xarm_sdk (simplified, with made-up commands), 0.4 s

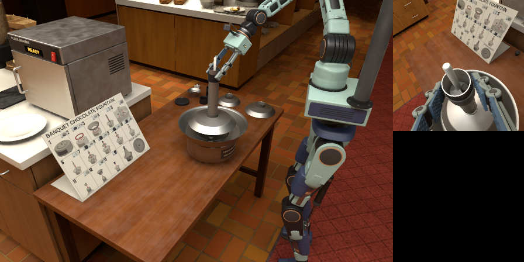R 481 101 402, 44 56 -71, 79 -62 0, 52. Base. Camera 151 1313 923, 27 -80 -54, -95 -33 1
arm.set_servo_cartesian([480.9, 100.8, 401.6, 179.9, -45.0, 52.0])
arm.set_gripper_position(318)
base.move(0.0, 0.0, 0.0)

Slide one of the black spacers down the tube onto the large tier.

arm.set_servo_cartesian([480.3, 100.7, 390.3, 179.8, -45.0, 52.0])
arm.set_gripper_position(234)
base.move(0.1, 0.0, 0.0)
